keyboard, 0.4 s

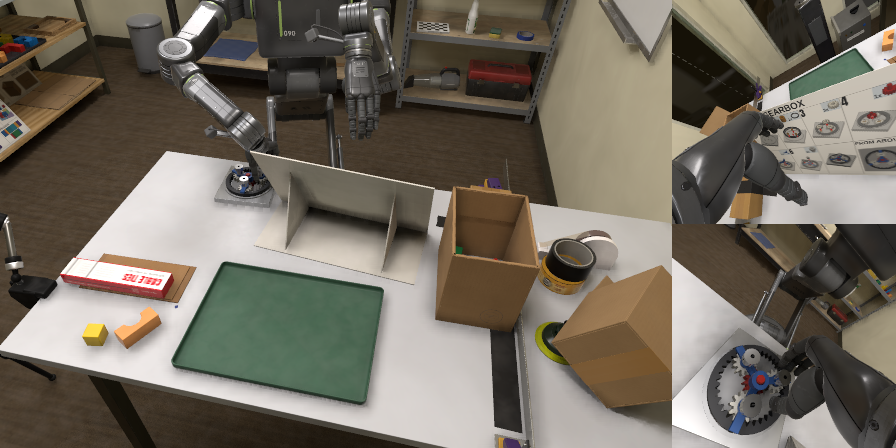R -207 811 1116, -1 100 1, 14 -1 99, 46, tips 12 12 124, 21 73 125, 4 73 126, -13 73 122, -28 75 109. L 50 567 978, 0 100 0, -11 0 99, 96, tips 15 12 123, 21 -106 124, 4 -106 125, -13 -107 122, -28 -104 102. Base. Camera 871, 1 67 74, 100 -2 0

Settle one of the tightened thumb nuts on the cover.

R> d3 r2 w1 x9 thumb 3 7 0 L> r1 w1
